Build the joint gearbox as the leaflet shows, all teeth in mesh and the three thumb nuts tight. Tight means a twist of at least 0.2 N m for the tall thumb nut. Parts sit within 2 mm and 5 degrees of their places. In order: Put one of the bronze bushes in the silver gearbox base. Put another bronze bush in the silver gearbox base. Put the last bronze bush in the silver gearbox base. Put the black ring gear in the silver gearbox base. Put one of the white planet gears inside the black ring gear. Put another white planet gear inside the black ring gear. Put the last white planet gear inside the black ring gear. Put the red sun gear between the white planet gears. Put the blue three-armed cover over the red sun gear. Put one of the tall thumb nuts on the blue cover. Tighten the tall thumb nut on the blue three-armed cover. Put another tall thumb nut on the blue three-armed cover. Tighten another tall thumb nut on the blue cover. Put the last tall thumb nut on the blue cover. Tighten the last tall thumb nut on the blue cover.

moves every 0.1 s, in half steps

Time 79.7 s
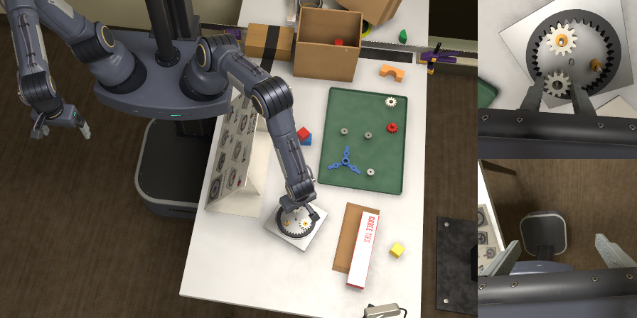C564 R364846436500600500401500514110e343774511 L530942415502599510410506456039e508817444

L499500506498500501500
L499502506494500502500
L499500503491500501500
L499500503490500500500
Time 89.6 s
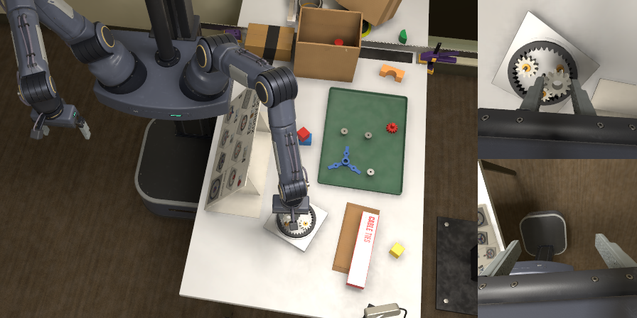C564 R364846436500600500401500514110e343774511 L522934403499600500400499507039e511812449

L490520492
L497512499499500498500
L499504503
hold
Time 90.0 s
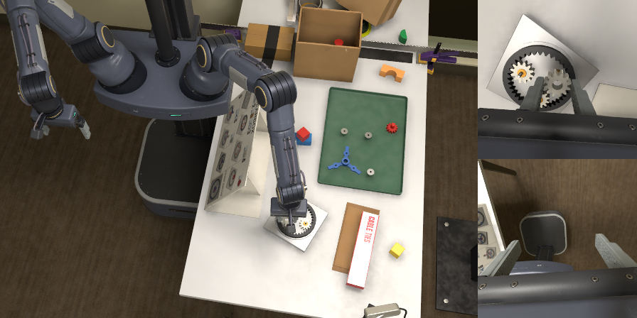C564 R364846436500600500401500514110e343774511 L521936402500600499400500507039e511814447

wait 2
L501500502
L502504503499500503500
L501506504
L501506504498502504500
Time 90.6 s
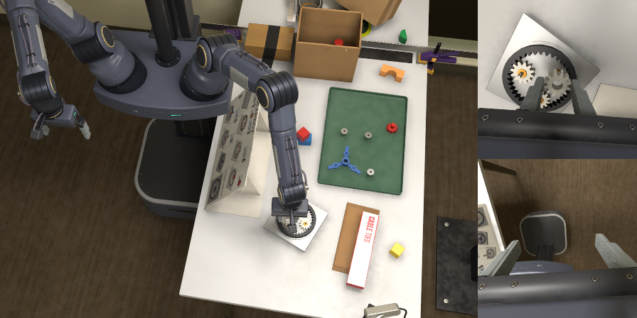C564 R364846436500600500401500514110e343774511 L522937402499600499400499507039e512815448

L499508503498502504500
L499508503496500505500
L498508501496500508500
L501508502496500508500
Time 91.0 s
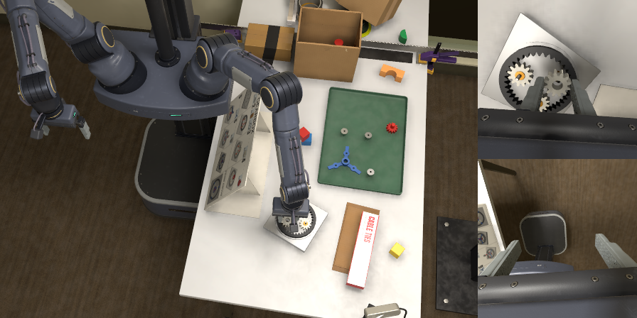C564 R364846436500600500401500514110e343774511 L522939402495600497400495508039e515817449

L501508502497500507500
L499508503498500504500
L498506501
L498506501
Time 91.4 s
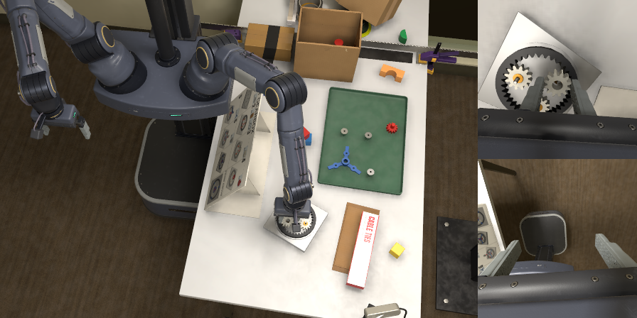C564 R364846436500600500401500514110e343774511 L522941402491600496401492508039e518819450

hold
L498500501
hold
hold
L499498503
